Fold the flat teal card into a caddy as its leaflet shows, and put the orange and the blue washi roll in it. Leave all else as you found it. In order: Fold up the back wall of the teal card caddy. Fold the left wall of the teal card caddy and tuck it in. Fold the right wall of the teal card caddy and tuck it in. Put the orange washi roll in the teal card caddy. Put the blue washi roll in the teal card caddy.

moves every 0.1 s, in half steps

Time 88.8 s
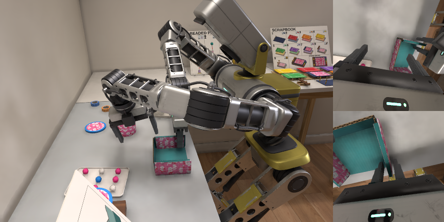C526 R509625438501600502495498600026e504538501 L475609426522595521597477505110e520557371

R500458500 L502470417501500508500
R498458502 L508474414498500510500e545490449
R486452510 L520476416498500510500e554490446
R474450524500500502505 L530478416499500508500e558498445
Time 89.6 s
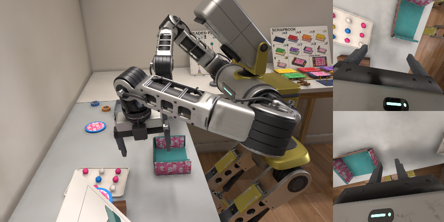C526 R493610453498600501495499600039e505535519 L485598388507598521600492505110e544557348

R425494575501498504500 L518488452499500504500e534508479
R425494575499500504505 L507496485
R422492576499500504500 L500500500
R423492574501498504504e503516553
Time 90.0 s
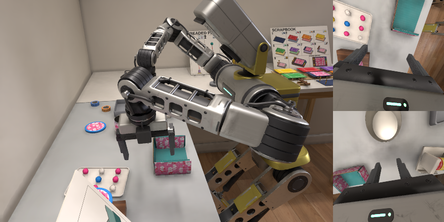C526 R477608470495600500494499600048e504539534 L487597384506598521600493505110e549558345

R423492574e505514545 L500502500500500500500
R423492574501500504504
R425496575501500504500
R425500575501500504504
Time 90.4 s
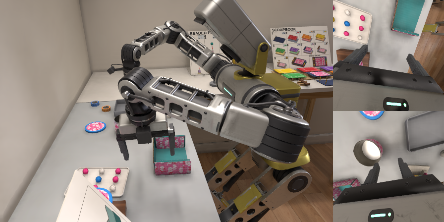C526 R460607486493600501493499600056e504543544 L487597384506598521600493505110e549559345

R423500572499498504500
R423500570499498504504e497518520
R425500571501500506500e496514512
R427502571501500506504e494520511
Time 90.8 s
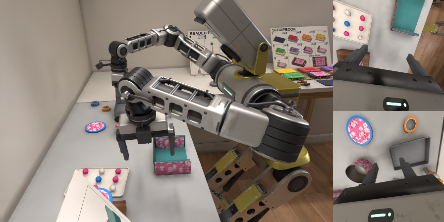C526 R445606500490600500492499600060e503548549 L487597384506598521600493505110e549558345

R425502573e489524504
R423502572499498504504e485522495
R425508571e481532493
R435518564501500504500e477542494
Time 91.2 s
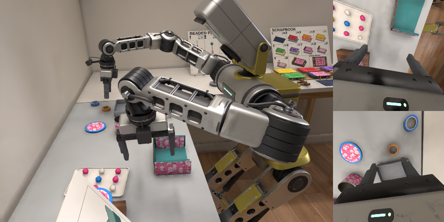C526 R429607516488599500491499600068e500554548 L487598384506598521600493505110e549558345

R459544540e484540501
R486562514e492532509
R498544502e499516508
R500516498500500502500
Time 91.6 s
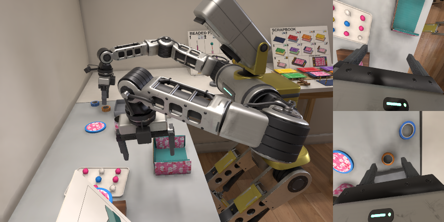C526 R424617521487599500491498600068e497561549 L487598384506598521600493505110e549558345

R500500498
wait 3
R500498500
hold
hold
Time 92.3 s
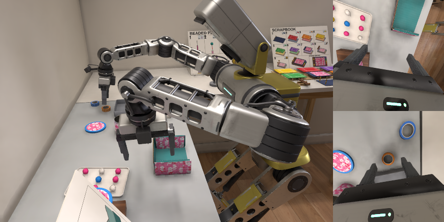C526 R424617521486599500491499600068e498560549 L487598384506598521600493505110e549558345

hold
R502530498
R503558496
R500556498
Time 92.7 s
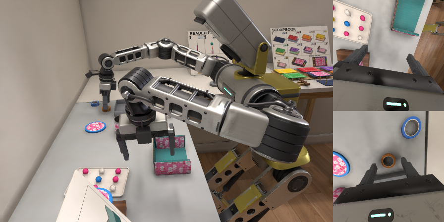C526 R424623521486599500491499600068e497563550 L487598384506598521600493505110e549558345

R500534500
R500516500
hold
hold
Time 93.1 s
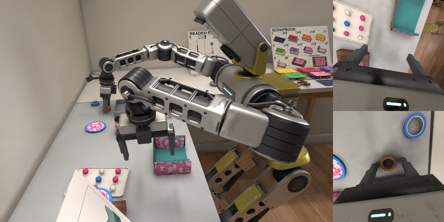C526 R424628521486599500491499600068e497565550 L487598384506598521600493505110e549558345

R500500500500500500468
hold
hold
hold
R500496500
